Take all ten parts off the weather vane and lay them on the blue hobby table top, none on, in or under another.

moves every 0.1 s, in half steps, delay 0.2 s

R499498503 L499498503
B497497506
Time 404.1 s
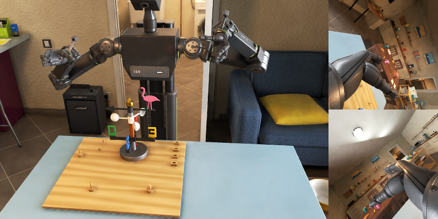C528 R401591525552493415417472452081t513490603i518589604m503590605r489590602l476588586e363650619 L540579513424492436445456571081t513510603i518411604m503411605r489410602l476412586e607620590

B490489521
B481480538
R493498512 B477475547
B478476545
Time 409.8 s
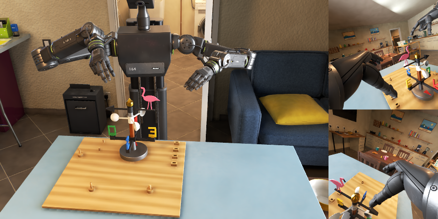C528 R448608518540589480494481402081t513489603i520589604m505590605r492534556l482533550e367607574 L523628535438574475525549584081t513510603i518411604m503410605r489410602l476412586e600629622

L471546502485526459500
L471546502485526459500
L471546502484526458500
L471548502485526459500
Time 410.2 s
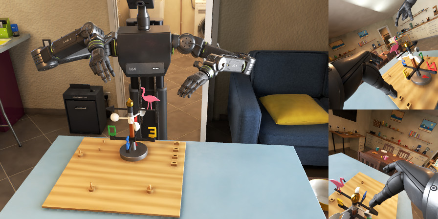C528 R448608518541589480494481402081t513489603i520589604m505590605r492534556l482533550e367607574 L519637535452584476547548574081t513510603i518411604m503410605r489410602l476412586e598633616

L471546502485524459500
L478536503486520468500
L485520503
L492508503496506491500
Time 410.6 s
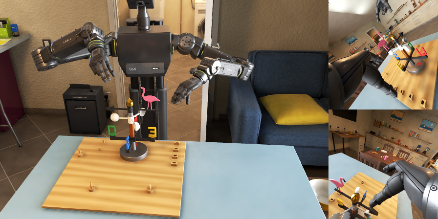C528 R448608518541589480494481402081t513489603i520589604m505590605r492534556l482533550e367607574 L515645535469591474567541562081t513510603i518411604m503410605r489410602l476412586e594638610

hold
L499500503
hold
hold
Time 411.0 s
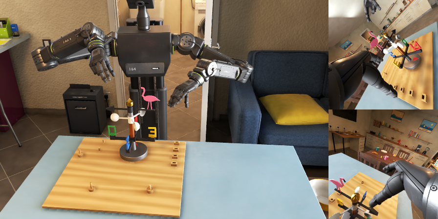C528 R448608518541589480494481402081t513489603i520589604m505590605r492534556l482533550e367607574 L513647535475593472573537557081t513510603i518411604m503410605r489410602l476412586e593639608

hold
R498498504
L501498504
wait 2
R499498503
hold
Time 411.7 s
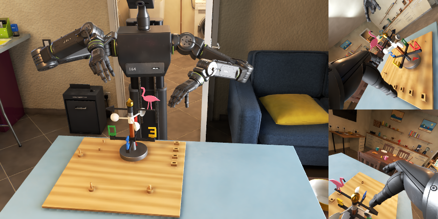C528 R448608518541589480494481402081t513489603i520589604m505590605r492534556l482533550e367607574 L513647535475593472573537557081t513510603i518411604m503410605r489410602l476412586e593639608

hold
R526512507506504498500t500503501i500494501m500497500e516486487 L486518519
R553530511512508497500t500509501i500488501m500491500e530476476 L472538535
R576554515520514494500t500512501i500486501m500488500e543464467 L457564552
R583574513524516494500t500511500i500488500m500488500e548460467 L444580558
R564584511523516492500t500511500i500489500m500488500e540462477 L433594551
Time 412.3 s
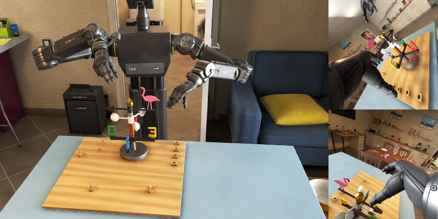C528 R453610519541589482491484402075t513495605i520580606m505584605r492534556l482533550e369605572 L511651538476593472573537557081t513510603i518411604m503410605r489410602l476412586e593640609

R540582507522514493500t500512500i500490500m500488500e523470488 L421598537
R515558505514510496500t500507500i500496500m500490500e509482496 L414600515
R505530504508506497500t500505500i500497500m500495500e502490499 L412596497
R499510503t500504500m500497500 L421582485
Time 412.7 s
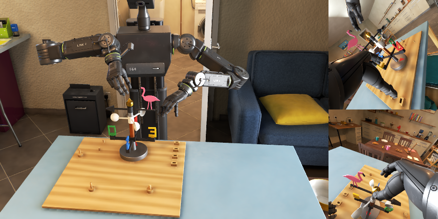C528 R463623520544589490482498402047t513509605i520567606m505569605r492534556l482533550e375600568 L501666545475593472573537557081t513510603i518411604m503410605r489410602l476412586e589649612

Rt501514498i500492499m500494498r500500499l500500499 L436564482
Rt500501500i500499500m500499500l501500500 L458540487
Rt500511498i500494499m500494499l500500499
Rt499495501i500503500m500502501l500500501
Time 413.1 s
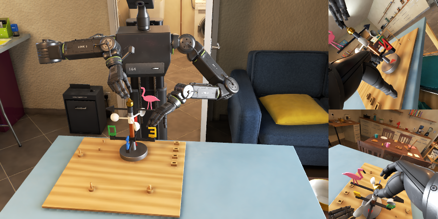C528 R463626520544589491480500402033t513518604i520562605m505563604r492534555l482533550e376598568 L489679543475593472573537557081t513510603i518411604m503410605r489410602l476412586e578663610

hold
Rr500500501
hold
R499508503t501500500i500499500 L493508493504498495500
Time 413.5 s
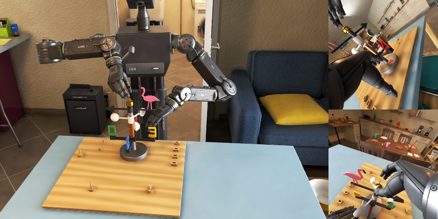C528 R463626520544589491480500402036t512516605i520564605m505564605r492534555l482533550e376598568 L487681543475593472574537557081t513510603i518411604m503410605r489410602l476412586e575665609

R501522502t500501500i500499500e497496502 L480520480513498484500
R500534500500498500500l500500499e499494503 L465532468521498474500
R500540500m500499500 L458538461527498468500
R498540501t500506500i500495500m500494500 L462538467524498470500
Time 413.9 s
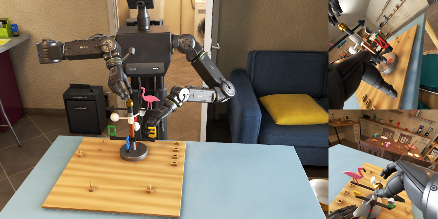C528 R463628520544589491480500402037t513515605i520563605m505564605r492534556l482533551e376598568 L485683541480595475575531559081t513510603i518411604m503410605r489410602l476412586e573666607

R499536503t500511500i500490500m500489500 L474532479
R499528503t501506499i500498500m500498499r500500499 L485528491
Rt501516496i499494499m500494498r500500498l501500499 L492528495
Rt502527489i499490496m500491495r500500497l501500498 L496524498
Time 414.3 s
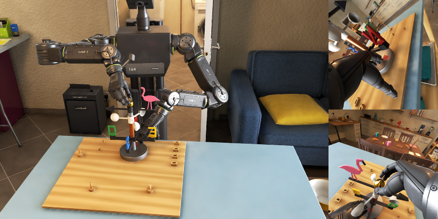C528 R463634520544589492481500402025t513520605i520557605m505557605r492534556l482533550e375599568 L480689536494599486577513562081t513510603i518411604m503410605r489410602l476412586e562668596

Rt503533486i498484495m499486494 L499516498
Rt502530486i498483494r500500497l501500498
Rt502531486i498482494m499485494l501500498
R499504498500492500500r500500498
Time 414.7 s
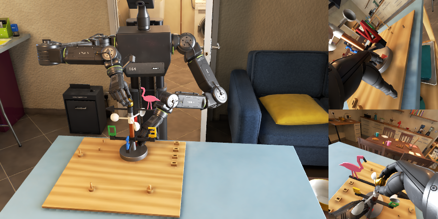C528 R463635520544589491481500402022t514523604i520558605m505557604r492533553l482533548e375600568 L480691536494599486577514562081t513510603i518411604m503410604r489410602l476412586e561669596

R499504496500478500500r500500498l500500498
R499504496500466500500r500500498l500500498
R499504496500456500500 Lm500500502
R499504496500452500500r500501498l500501498
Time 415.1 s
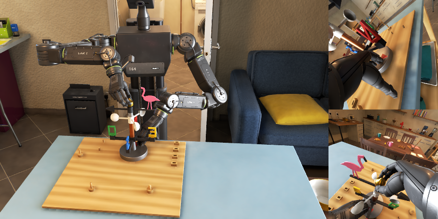C528 R463635520545589494487500401022t514523604i521558605m504557604r492533551l483533546e374601569 L479692536493599485577514562081t513510603i518411604m503410604r489410602l476412586e561669596

R502504496500450500500
R502504496500450500500e491502508
R503502498502450499500t496532485m501488496r500501499l500501499 L500510500
R504502499502450499500
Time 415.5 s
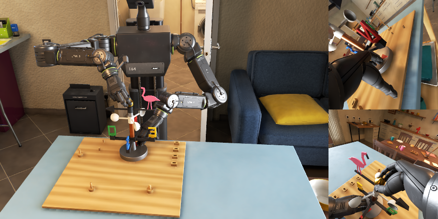C528 R463635520544589505512500401021t518522604i521557604m503555603r492534549l482534544e371602571 L479691536493599485577515562081t513510603i518411604m503411605r489410602l476412586e561669596

R504502499502450499500
R504502499502450499500t493532485r499501499l500501500
R504502499500450500500 Lm500499501
R503502501502458499500
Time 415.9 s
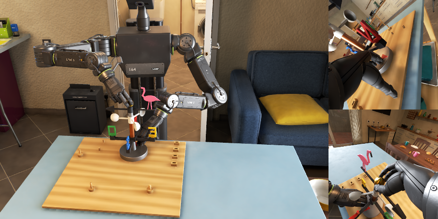C528 R463635519541589517538500407021t518523604i521557604m503555603r492535548l482535543e371603571 L479691536493599485577515562081t513510603i518411604m503410605r489410602l476412586e561669596

R503504501501472497500
Rt500530487m501485494
Lm501501501
R500506500500498500500
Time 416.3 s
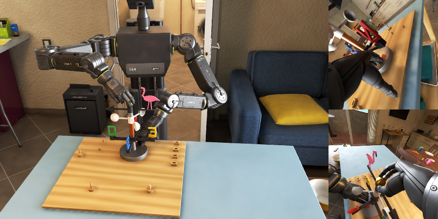C528 R463635520537589525556500417021t511524604i521557605m504557605r491536547l482535543e372605570 L479691536493599485577515562081t513510603i518411604m503409605r489410602l476412586e561669596

hold
R501504502500498500500t501523491i497487496m500488495
R500504500500494500500t500508498i499495499m500496499 Lm501502501
R503504501498492501500t500499500i500501500m499500500
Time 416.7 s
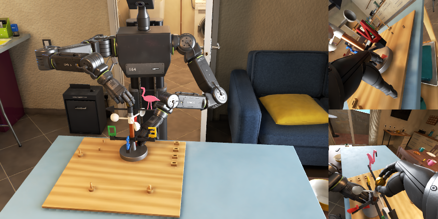C528 R463635520537589526557500418022t510524604i522558605m506558605r491536547l482535543e372606570 L479691536493599485577515562081t513510603i518411604m503409605r489410602l476412586e561669596

R503504501492496510500t500499500i500501500m500501500
R504502502485504521500t500499500i500502500m500502500
R503498505481510529500t500499500i500502500m500503500 Lm500502502
R505496504477514534500t501495500i500505500m500505500r500500501l500499501 Lm500502502
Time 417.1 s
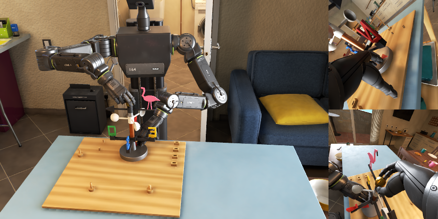C528 R463636520534591525559500419026t510521604i522559605m505559605r491536547l482535543e373606569 L479691536493599485577515562081t513510603i518411604m504410605r489410602l476412586e561669596

R505496504475516535500t502494500i499504500m500503500r500499504l500500502e527448490 Lm500503502
R505498504475518535500i498502500m500501500r500499503l500499503
R505498504475518535500t501498500i498499500r500499505l501498505 Lm500503501
R504498502479524533500r500499504
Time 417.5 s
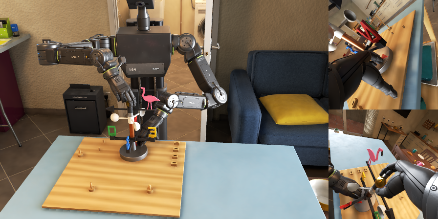C528 R464636520517598512553501415035t511517604i521564605m505563605r491535549l482535544e375600568 L479691536493599485577515562081t513510603i518411604m503409605r489410602l476412586e561669596

R504498502486554526500r500499504l500500502e554444484
R504498502494590516500t501502500i500498500m500498500r500500503l500500502e576408489
R501498502497618507500t501504500i500496500m500496500e607374500 Lm500504501
R500496500498626504500i500496500m500496500e629362511
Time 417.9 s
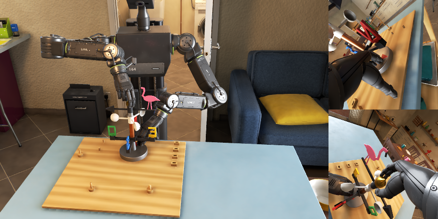C528 R464636520501600502535501406035t512516604i520563605m505563605r491534554l482533548e381592566 L479691536493599485577515562081t513510603i518411604m503410605r489410602l476412586e561669596

R496496498497602502500i500496500m500496500e614390517
Rt500503500i500496500m500496500
R494496499498490501500t500503501e503472515
R496498501500424500500t500500501i500501500m500501500 Lm500505502
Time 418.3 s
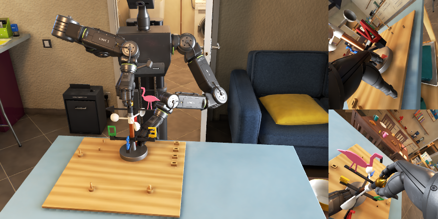C528 R464636520500600501475501403027t513519604i520558605m505558605r491534556l482533550e398573566 L479692536493599485577515562081t513510603i518411604m503409605r489410602l476412586e561669596

R496498501500380500500t500504499i500499499m500498499r500500499e403528520
R497500502500358500500t500510498i499496499m500496499r500500497l500500498 Lm500506502
R497498502499350498500t501514496i499492498m500493498l501500498
R498498501499348498500t501512497
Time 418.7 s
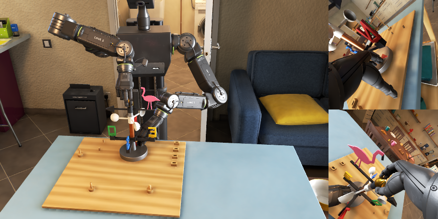C528 R464636520499600501512501401025t513520604i520558605m505557605r491534555l482533550e394571568 L479692536493599485577515562081t513510603i518411604m503409605r489410602l476412586e561669596

R497498499498348497500t501512497i499490498m500492498r500500498l501501498 Lm500505502
R499498498498348494500t500511497m500492497r500500498
R500498500500348493500r500500498l500500498e509592463
R498498501501348494500r500500498l500500498
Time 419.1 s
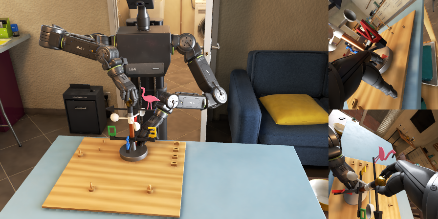C528 R464636520497600501581503441022t513523604i520558605m505556605r491534552l482534547e381582569 L479691536493599485577515562081t513510603i518411604m504410605r489410602l476412586e561669596

R499498503501350494500e573550450 Lm500506503
R499498503504356495500t500510498i499491498m500494498r500500498e596506457
R499498503504388495500t500504499i500496499m500497499r500501500e591470472
R499496503502430496500t501500500i500501500m500501500r500500501l500500501e568454487 Lm499507502
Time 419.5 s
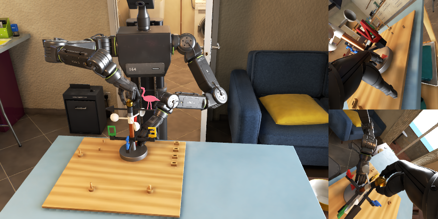C528 R464636519498600499598502520022t513522604i520558605m505556605r492534550l482534545e385595562 L479691536493599485577515562081t513510603i518411604m504409605r489410602l476412586e561669596

R497496502499500498500t501499500i500502500e511450510
R496498501497566499500t501499500i500503500m500502500e456452531 Lm499507501
R497498502498614501500t501499500i500503500m500502500 Lm499507501
R497498502499640498500t501498500i500503500m500502500
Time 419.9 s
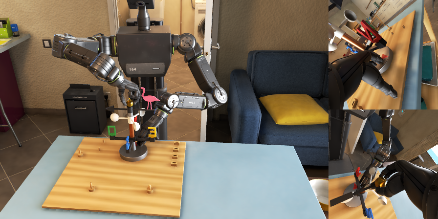C528 R464636520499600500587501549026t512520604i520559605m505558605r492534551l482534546e396590559 L479691536493599485577515562081t513510603i518411604m504410606r489410602l476412586e561669596

R498498501498648497500
R501498502497650495500t500499500e494384568
R505496504498640494500 Lm500507502
R505494504497626492500
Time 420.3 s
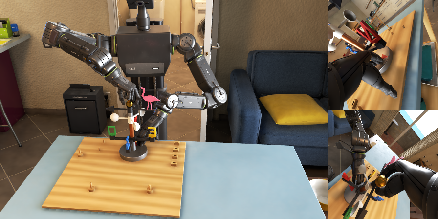C528 R463636519497600500597503478031t513519604i520562605m505561605r492534551l482534546e386580568 L479691536493599485577515562081t513510603i518411604m503410605r489410602l476412586e561669596

R502494503497616495500m500501500r500500501l500500501e627362575
R498496501498616497500t500499500r500500502e626398561 Lm501507502
R498496501499620498500t499500500i500499500m500499500r500500504l500499504e604442535
R499498498496630498500t500504500i500495500m500495500r500500504e580480505
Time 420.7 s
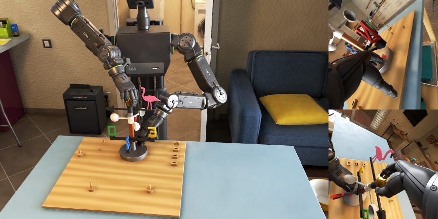C528 R464636520499600501560502420031t513518604i520562605m505561605r492534551l482534546e398557578 L479691536493599485577515562081t513510603i518411604m503410605r489410602l476412586e561669596

R502498499494638499500e560512475 Lm500508502
R502496499493620500500t500504500i500495500m500496500e544528462
R501496502496584501500t500502500i500499500m500499500e526530464 Lm500509502
R502498503497518499500t501508498i499497499m500498499r500500498l501500499e469540463
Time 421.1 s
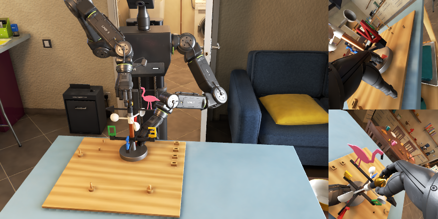C528 R463636520500600502493502400025t513520604i520559605m505557605r492534556l482533550e412551581 L479691536493599485577515562081t513510603i518411604m503409605r489410602l476412586e561669596

R504500502500448500500t502514496i499495498m500496498l501500498e398566457
R501500502500394500500t502515496i499494498m500495498r500500497
R497498499499366498500i499492498m500493498l501500498
R498498501499354498500m500493498r500500498l501500498 Lm500509501
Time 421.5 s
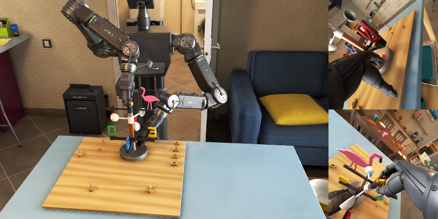C528 R464636520499600501487501401023t512522604i520558605m505556605r492534554l482533549e409557575 L479691536493599485577515562081t513510603i518411604m503410605r489410602l476412586e561669596

R501498502499350498500r500500498e389604484
R501498502499350496500i499491498r500500498l500500498
R500498500499350496500
R500498500499350496500t501512497r500500498l500500498 Lm500508502
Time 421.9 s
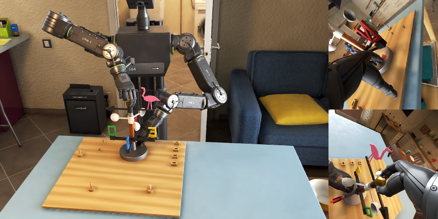C528 R464636520498600501561502421022t512523604i519558605m505556605r492534552l483533547e388570572 L479691536493599485577515562081t513510603i518411604m503411605r489410602l476412586e561669596

R499498503501348494500
R499498503502348496500e558578446
R501498504504350495500t500512497r500501498l500501499e589540447 Lm500508503
R501498504504372495500t500506499i500495499m500496499r500500499e598494460
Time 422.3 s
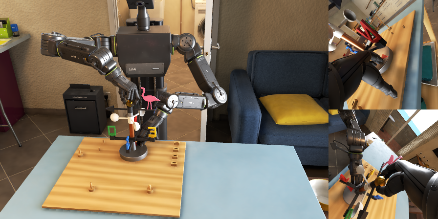C528 R464636519497600499600503491022t513523604i520558605m505556605r492533550l482533545e382589566 L479691536493599485577515562081t513510603i518411604m504410605r489410602l476412586e561669596

R501498504502410496500t500499500i500499500m500499500r500500501l500500501e581466478
R499496503502474499500t501499500i500501500m500501500l500499501e534454502
R498498504500546500500t501499500i500502500m500502500r500500501 Lm499509502
R497498502499602503500t501499500i500503500m500503500
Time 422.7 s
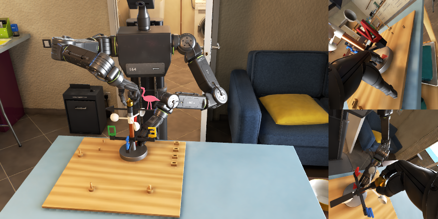C528 R464636519500600500585500553024t512521604i520558605m505556605r492534549l482533544e395592559 L479691536493599485577515562081t513510603i518411604m504410605r489410602l476412586e561669596

R497498502498634501500t501498500i500503500
R499496503499646498500m500502500 Lm500509502
R502498503498650497500m500500499 Lm500509502
R505498504498644494500
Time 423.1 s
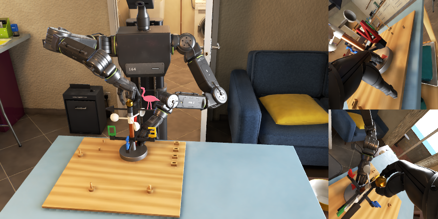C528 R463636520497600500600503505029t513520604i520562605m505561605r492534550l482533545e389584564 L479691536493599485577515562081t513510603i518411604m503410605r489410602l476412586e561669596

R505496504498632494500t500499500m500501500r500500502l500500501
R501494504497620495500t500499500i500499500r500500503l500500502e622354578
R497494502498616497500t500499500r500500503l500500503e624390565
R496496501496620498500t500499500r500501503e607432543
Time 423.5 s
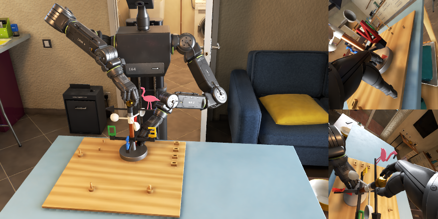C528 R464636520498600501575502433031t513518604i520562605m505561605r492533551l482533545e391564575 L479691536493599485577515562081t513510603i518411604m503410605r489410602l476412586e561669596

R497498499497626499500t500504500i500496500m500496500r500500503l500500503e585470514 Lm500509502
R501498497494636499500i500495500e566502484
R501496497494628499500i500495500m500495500e550524463
R500496500496598501500t500501500i500499500m501500500e533528462 Lm501510501
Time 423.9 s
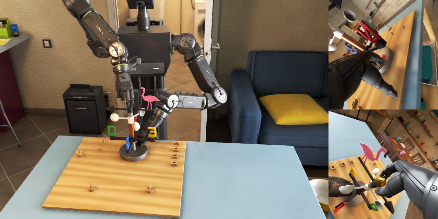C528 R463636520499600502518502402028t513519604i520560605m505560605r492534555l482533549e409551582 L479691536493599485577515562081t513510603i518411604m503410605r489410602l476412586e561669596

R501496502496560501500t501507498i500498499m500498499r499500499
Rt502513497i499495498m500496498r500500498l501500498
Rt502515496i499494498m500495498r500500497
hold
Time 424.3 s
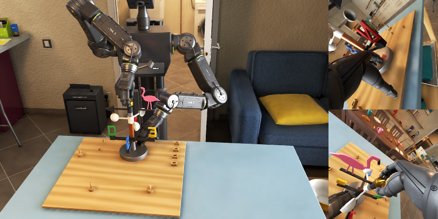C528 R463635520500600500468500405025t511520604i520557605m505557605r492533555l482533550e414554577 L479691536493599485577515562081t513510603i518411604m504410605r489410602l476412586e561669596

Rt503515497i499494499m500495499r500500498l501500498 Lm500510502
Rr500500498
R500498500500498500500r500500498l500500498e492506495
R501500502500462500500r500500498l500500498e439530480
R500500500502418499500e384554473 Lm500510503
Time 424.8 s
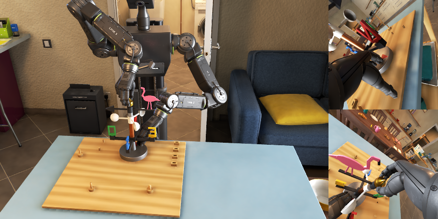C528 R464635520499600500465500406022t511522604i520557605m505555605r492533552l483533547e415554577 L479691536493599485577515562081t513510603i518411604m503410605r489410602l476412586e561669596

R500498500502380499500t503514496i500493498r500500498l500501498
R500498500501360497500t503512497i500493498
R500498500499354498500t502513496
R501498502499354498500i499492498m500495498r499501499l500501499e392608480
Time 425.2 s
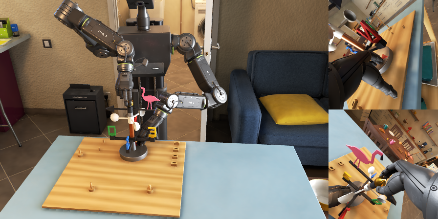C528 R464635520499600501508501400022t512522604i520557605m505556605r492533549l482533544e402560574 L479691536493599485577515562081t513510603i518411604m503411605r489410602l476412586e561669596

R500498500498354497500
R500498500498352497500
R498498501498350497500
R499498503499348496500r500501499l500501499e526602448
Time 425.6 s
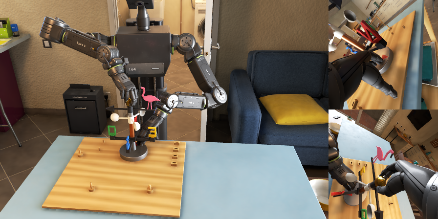C528 R464635520498600501578502437022t511523604i520558605m505556605r491534548l482534543e384575571 L479691536493599485577515562081t513510603i518411604m503411606r489410602l476412586e561669596

R499498503501348497500e562572445 Lm500508501
R501498504502348496500t501511497i499492498e595530448
R501498504502376496500t501505499i500496499m500497499e594490465
R501498504502416496500t500499500i500501500m500499500r500499501l500499501e576466481
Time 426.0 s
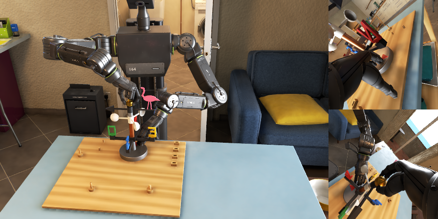C528 R464635519498600500599502514022t512523604i520558605m505556605r491535547l482535543e385592564 L479691536493599485577515562081t513510603i518411604m504410605r489410602l476412586e561669596

R498498504499488498500t501499500m500501500e520454506 Lm499509502
R497498502498558501500t501499500i500502500m500502500
R497498502498612501500t501499500i500503500m500503500
R497498502498638501500t501498500i500503500m500503500
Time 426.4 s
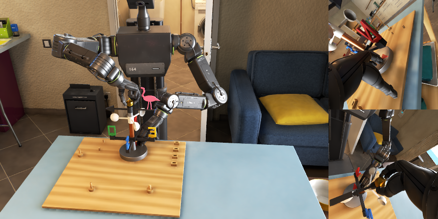C528 R464635520500600500587500550025t511520604i520559605m505557605r492534548l482534543e396590559 L479691536493599485577515562081t513510603i518411604m504410605r489410602l476412586e561669596

R498498501497648499500i500501500m500502500
R501498502498650497500e490386569
R504498502497642495500
R503496505497628495500t500499500r500500503l501499503
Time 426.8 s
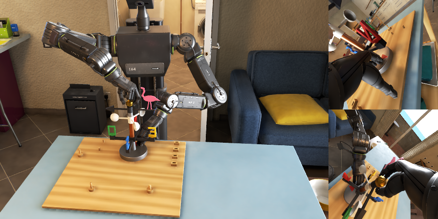C528 R463636519497600500598503480030t512519604i520561605m505561605r492534548l482534543e386580567 L479691536493599485577515562081t513510603i518411604m503410605r489410602l476412586e561669596

R501494504497618495500t500499500m500501500r500499503l500499503e626360576 Lm500509503
R495494503496616498500i500501500e622396564
R494496502497620499500r500500502l500500501e603438541
R496498501496628501500t501504500i500495500m500496500r500501504l501499504e580476510
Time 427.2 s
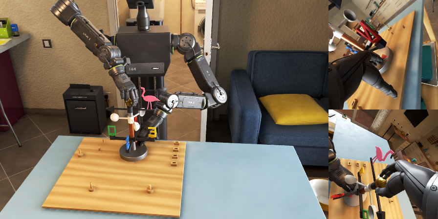C528 R464636520499600501561502420031t512518604i520561605m505561605r492533551l482533546e397557578 L479691536493599485577515562081t513510603i518411604m503410605r489410602l476412586e561669596

R499498498494636499500i500495500r500501504e562508479
R501496497493622500500m500496500e545524463
R500496500494588499500t501500500i499499500m501500500e529526464
R498498501496526501500t501506499i499498499m500498499l500501499e477536465 Lm500509501
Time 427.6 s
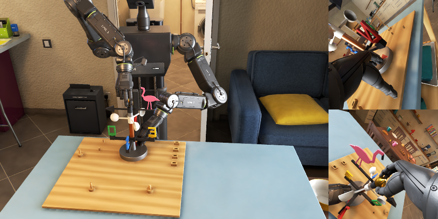C528 R464636520500600502495502400026t513520604i521559605m505559605r492534555l482532550e411551581 L479691536493599485577515562081t513510603i518411604m503410606r489410602l476412586e561669596

R498500501498454501500t501512497i499495498m500496498r500500497l500500498e404562460
R497500499500398500500t501512497l501500498
R496498501499368498500t500509498m500496499l501500498
R496498501499356498500t500510497i499495499m500496499r500500498l501500498 Lm500510502
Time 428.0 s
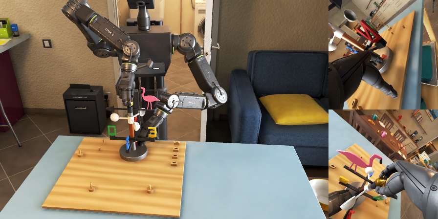C528 R464635520499600501485501401024t513522604i520557605m505558604r492534554l482533549e409557575 L479691536493599485577515562081t513510603i518411604m504410605r489410602l476412586e561669596

R498498501499350498500t500512497i499494499m500496499r500500498e386600483
R499498498498350497500i499493499m500495499r500500498l500500498e408626472
R499498498499348496500r500500498l500500498
R499498498499348496500t500511497r500500498
